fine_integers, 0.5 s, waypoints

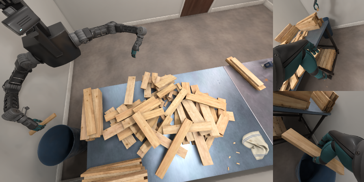R 481 -465 893, -6 2 -100, 98 18 -5, 31, tips 15 21 125, 20 67 125, 4 67 125, -13 67 121. L 335 650 977, -1 0 -100, -38 93 0, 83, tips 15 2 124, 21 -96 126, 4 -96 125, -13 -96 122. Base. Camera 1043 264 1809, -36 17 -92, 54 84 -6
48096,-46522,89342,-19724,-23760,371,3129,1513,2086,12454,2045,6707,12539,417,6724,12512,-1272,6668,12146,33484,64958,97701,6038,-30727,26,8325,1487,234,12417,2108,-9610,12570,406,-9573,12542,-1268,-9620,12150,0,0,0

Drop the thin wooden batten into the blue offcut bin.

51602,-59801,73966,-25392,-18521,47,1660,1652,4987,11552,1996,4964,11998,398,5896,12258,-1229,6182,12005,33494,64966,97713,6032,-30722,15,8353,1489,255,12416,2102,-9634,12567,412,-9634,12534,-1264,-9640,12148,-1,-4,-1
